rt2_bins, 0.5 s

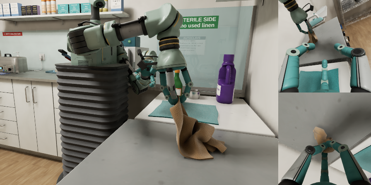R 589 -522 1002, 18 -10 -98, 3 99 -10, 5, tips 0 2 145, 8 7 148, -17 10 144. L 433 -271 1029, 22 -92 -34, -97 -24 0, 59, tips 0 38 147, 33 -19 147, -33 -19 147. Camera 655 -1091 1142, -29 93 -21, 95 30 2

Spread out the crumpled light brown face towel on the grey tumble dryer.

0 81 146 201 115 124 179 225 128 128 128 128 128 128 128 128 128 128 128 128 128 128 128 148 128 128 128 128 128 128 128 128 128
